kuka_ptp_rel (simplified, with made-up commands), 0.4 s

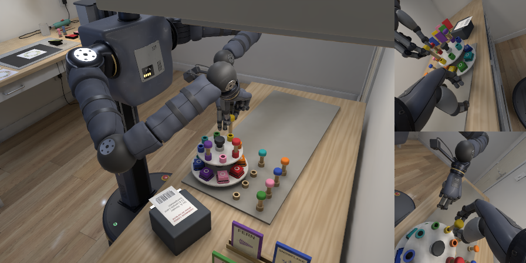R joints 68 30 -52 102 97 -85 -31, 463 -33 980, -2 5 -100, -14 99 5, 17, tips 16 31 124, 24 62 126, 7 63 125, -10 43 56, -22 42 51. L joints 90 50 -104 138 54 -52 46, 371 65 876, 0 0 -100, -58 81 0, 41, tips 16 -19 124, 23 -74 125, 6 -75 125, -10 -41 66, -22 -38 59. Torso joints 628. Base. Camera 838 -717 1479, -49 66 -58, 82 57 -4

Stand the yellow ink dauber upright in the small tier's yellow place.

R: PTP_REL {A1 -0.53, A2 0.26, A3 0.35, A4 -0.16, A5 0.42, A6 0.34, A7 -0.56}
R: GRIP(2.0)
L: GRIP(40.8)
